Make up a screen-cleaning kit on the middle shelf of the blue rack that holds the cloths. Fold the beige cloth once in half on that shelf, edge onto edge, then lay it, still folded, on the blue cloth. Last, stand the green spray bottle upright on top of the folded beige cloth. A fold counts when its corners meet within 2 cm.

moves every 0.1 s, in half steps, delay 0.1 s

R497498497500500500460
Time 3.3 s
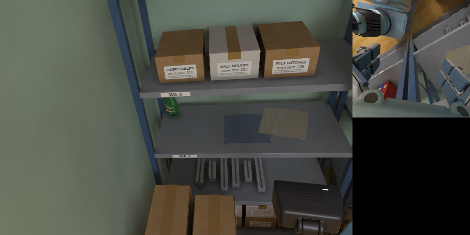C539 R656665432500600500437500578120

R494504500501494498460
R490512503503484495460
R486522508504468493460
R482530516505454488460
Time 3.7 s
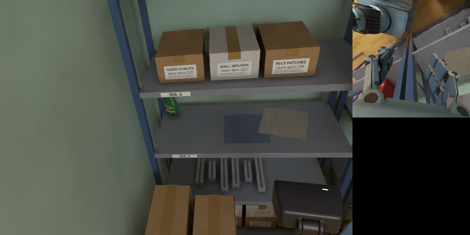C539 R655666433502600501432500573072

R475540522506440484460
R469550528508428479500
R464556534507420475500
R463558536506414471500
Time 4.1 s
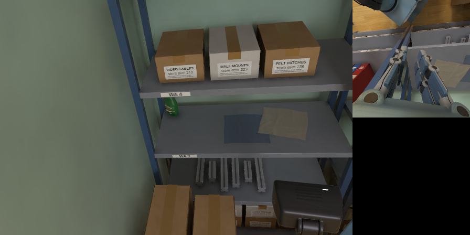C539 R651675438512599509408508537024

R462558540505412467500
R460558541504412465500
R461558545501414462500
R461556545500416458500
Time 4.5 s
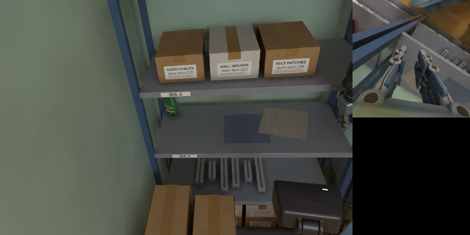C539 R644687446525594523407530480024

R462554549499418454500
R462552549496420451500
R463550551493422448500
R463548553492426444500
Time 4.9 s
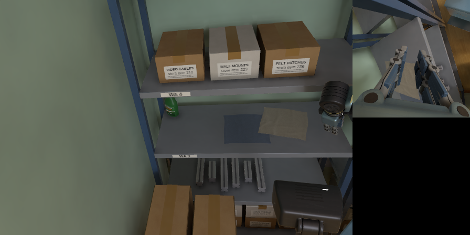C539 R636698456537585539446553435024

R464546554491430440500
R465544556489432436500
R466542556486436431500
R466542556483440428500
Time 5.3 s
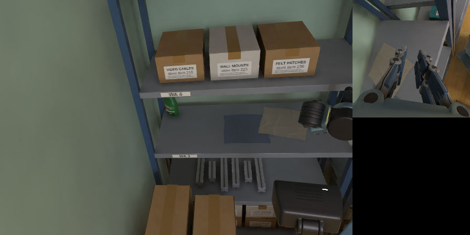C539 R630708468547570553507558419024

R468540555481446428500
R472538552481452428500
R474534547480460433500
R475530541482470441500
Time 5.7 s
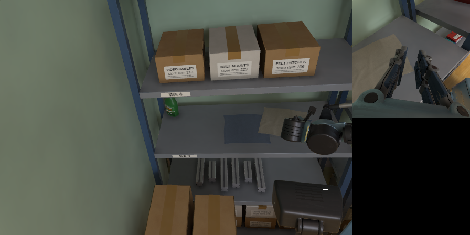C539 R624716479557552564558530425024

R481522533486478452500
R486516523489486464500
R491510513492492479500
R493504504495496491500
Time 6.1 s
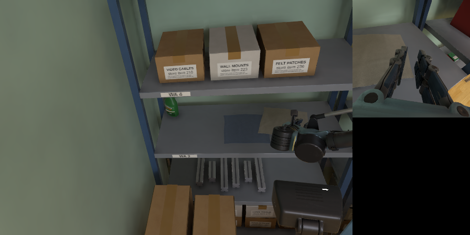C539 R621721485562539568573502432024

R498500499499498498500
hold
hold
hold
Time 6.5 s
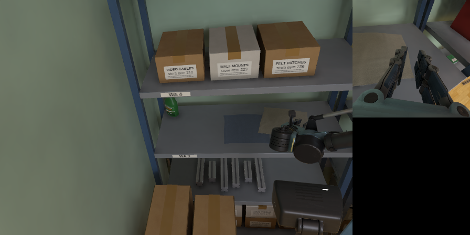C539 R621721485562539568574500433024

hold
R498498499
hold
hold
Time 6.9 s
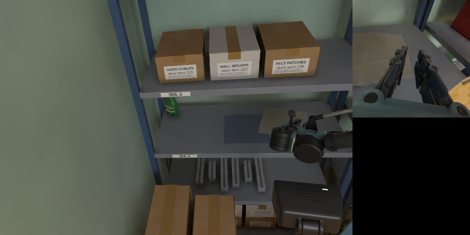C539 R620721485562539568574500433024

R500500500
R509508510
R521520523498500501500
R536536537
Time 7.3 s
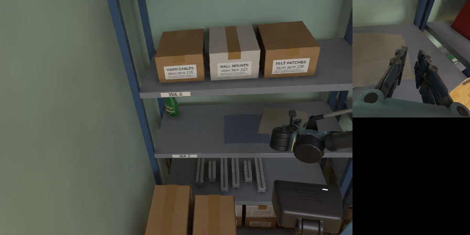C539 R622722487562539568574500433024

R542546542499500502500
R530550531
R512544513
R501528502
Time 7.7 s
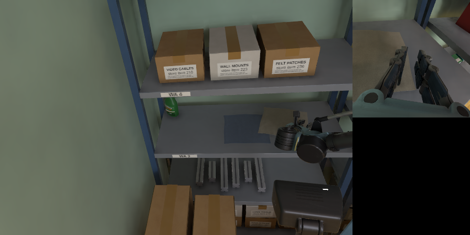C539 R629731494561540568574500433024

hold
hold
hold
R498502499
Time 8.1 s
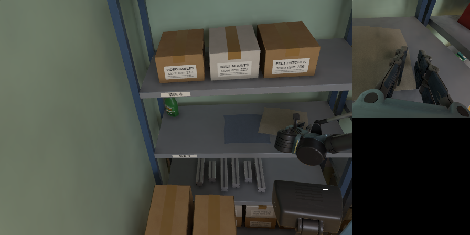C539 R629734494561540568574500433024

R498506499
R498510499
R498512499
R498512499
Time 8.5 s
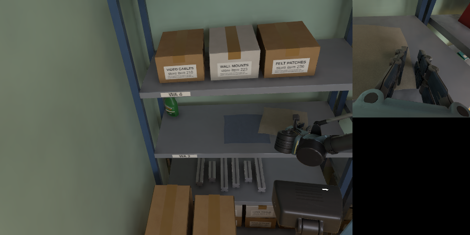C539 R629735494561540568574500433024

R498510499
R499498498
hold
hold
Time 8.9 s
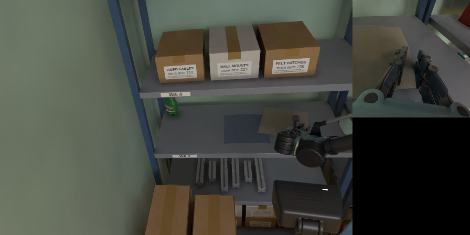C539 R629735494561540568574501433024

hold
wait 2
R498502499
R498502499500500500476
hold
